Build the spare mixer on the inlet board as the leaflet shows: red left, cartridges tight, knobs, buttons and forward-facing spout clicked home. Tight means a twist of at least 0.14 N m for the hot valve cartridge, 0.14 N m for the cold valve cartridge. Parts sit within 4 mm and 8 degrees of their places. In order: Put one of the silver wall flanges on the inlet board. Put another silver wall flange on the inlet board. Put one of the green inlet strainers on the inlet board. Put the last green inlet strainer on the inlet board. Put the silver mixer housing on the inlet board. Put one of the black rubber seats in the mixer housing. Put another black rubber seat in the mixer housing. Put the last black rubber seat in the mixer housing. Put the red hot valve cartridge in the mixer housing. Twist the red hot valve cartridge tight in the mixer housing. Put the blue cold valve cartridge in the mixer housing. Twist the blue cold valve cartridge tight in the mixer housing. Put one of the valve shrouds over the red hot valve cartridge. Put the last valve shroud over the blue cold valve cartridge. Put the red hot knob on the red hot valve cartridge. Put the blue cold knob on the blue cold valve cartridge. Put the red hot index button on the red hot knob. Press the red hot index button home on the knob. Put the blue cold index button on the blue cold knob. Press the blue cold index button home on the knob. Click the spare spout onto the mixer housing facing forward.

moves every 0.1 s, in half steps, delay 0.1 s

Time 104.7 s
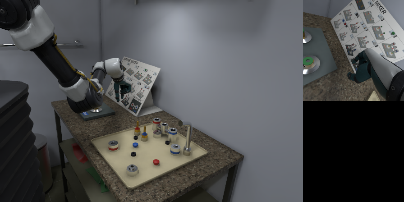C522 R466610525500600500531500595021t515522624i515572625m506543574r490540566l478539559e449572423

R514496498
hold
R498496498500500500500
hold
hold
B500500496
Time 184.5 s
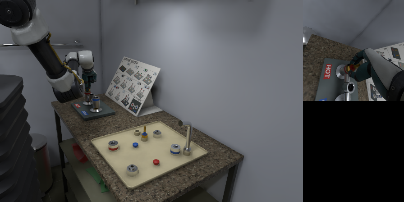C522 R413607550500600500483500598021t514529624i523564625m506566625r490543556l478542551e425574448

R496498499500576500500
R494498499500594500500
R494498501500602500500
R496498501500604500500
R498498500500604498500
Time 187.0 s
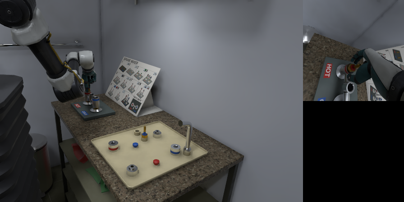C522 R412607550501600500468501595043t515518624i524576625m506576625r490540566l478539559e424574449

R500494498500398502500t500502500i500498500m500497500
R500494500497404504500t500505500i500495500m500495500
R500494500498412502500m500495500
R498494498500430502500t500504500i500496500m500495500
R499494496500452502500t500503500i500496500m500495500
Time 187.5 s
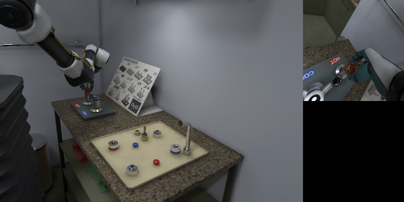C522 R412607550501600500407501538034t515522624i524571625m506571625r490540566l478539560e431561463

R499496496500474502500t500503500i500496500m500495500
R499496496500488500500t500503500i500496500m500495500
R499496496t500499500i500496500m500495500
Ri500496500m500499500
Ri500496500
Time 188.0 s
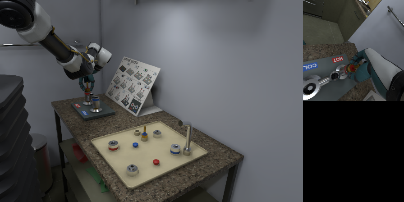C522 R412607550500600500402500521027t515523624i524564625m506565626r490540566l478539560e428556469

Ri499496500
Ri499495500
R501494496t501502500i499500500m500498499
Rt501511498i499496498m500494498r500500499l501500499
Rt502518496i499492497m499491497r500500497l501500497
Rt501515497
Rt501515497m500491497r500500497l501500497
R499496496500508500500r500500497
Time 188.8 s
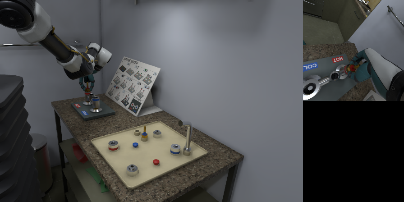C522 R412607550500600500402500521022t515526624i524561625m506563625r490540564l479539557e428556469

R499496496500532500500r500500497l500500498
R501496496500560500500r500500497l500500498
R501496494500582500500t502515496r500500497l500500498
R499496494500596500500t503518495i498491497m499490496l500501498
R497496495502600500500t504520494i498489497m499488495r500501498l500501498
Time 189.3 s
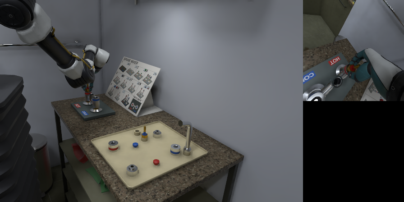C522 R413607550501600499417501556022t514526624i524561625m507564626r490540559l479539554e432564459

R496496497502602500500t505521493i498489496m499487494
R496496497500604500500t505521494r499501498l500501499
R498496498500604498500r499501499
R498496498500606498500
R498496498500608498500i498488496r500502499l500501499
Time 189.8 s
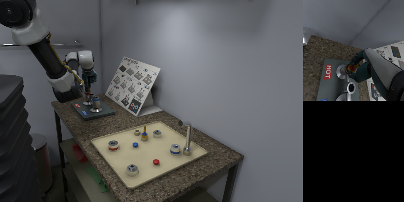C522 R412607550499600500492500600021t515527624i524561625m506563625r490541557l478541551e422575448

R498496498500606498500
R498496498498606498500
R498496498498608498500
R498496498498606498500
R498496498498602498500
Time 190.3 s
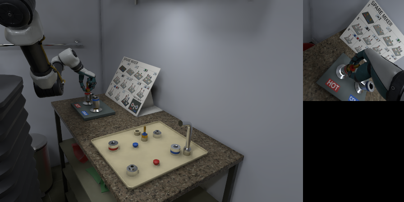C522 R413607550499600500577500564021t515527624i525561625m506563625r490543556l478542551e402572455

R498496498498598500500t502518495i498490497m500490496
R498496498498588500500t501508499i499496499m500496499
R498496498500574500500t500499500i500501500m500501500
Rt501497500i500503500m500503500
R497496495498500500500t501496500i500505500m500504500
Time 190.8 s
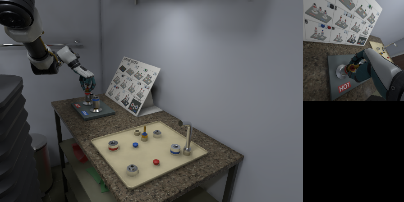C522 R413607550500600501599500488022t514526624i525561625m506564626r490543556l478542551e393553472

R497496493498460500500t501490500i500514500m500511500r500498504l500498503
R497496493500432500500t500494500r500499503
R497496493500416500500i499508500r500498507l501498506
R499496496500402500500m500501500l501500504
R500498498500388500500r500500504l501500502
